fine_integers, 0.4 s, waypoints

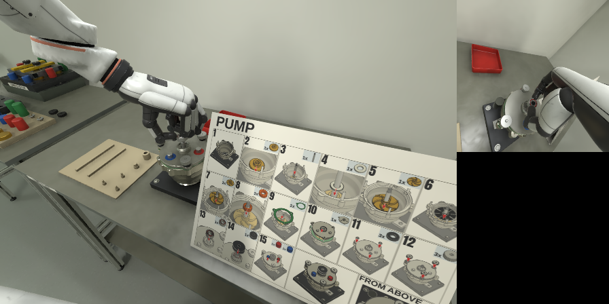R 542 -5 1010, 2 -5 -100, 42 -90 5, 9, tips 25 45 153, 25 87 157, 9 64 89, -15 61 79, -31 60 72. Camera 136 -216 1321, 76 17 -63, 18 -98 -5
54217,-544,100976,30175,6733,118,919,2477,4497,15294,2495,8707,15653,915,6385,8902,-1493,6093,7944,-3095,5960,7221

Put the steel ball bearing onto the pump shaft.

54249,-577,100697,30167,6743,135,0,2481,4979,15249,2595,8215,15529,918,6387,8892,-1427,6047,7898,-3026,5911,7243
